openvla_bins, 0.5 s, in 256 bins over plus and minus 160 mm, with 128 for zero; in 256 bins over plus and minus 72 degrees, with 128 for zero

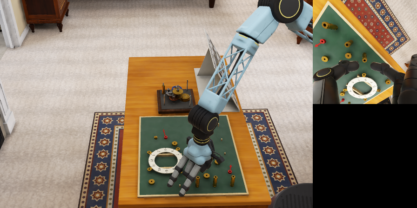R 163 273 1482, 0 80 60, -72 41 -55, 28, tips 0 -27 158, 30 125 157, 0 24 160, -30 124 157. Camera 1205, -1 -79 -61

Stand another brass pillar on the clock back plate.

127 149 144 128 128 128 47 128 128 128 128 128 128 128 128 128 128 128 128
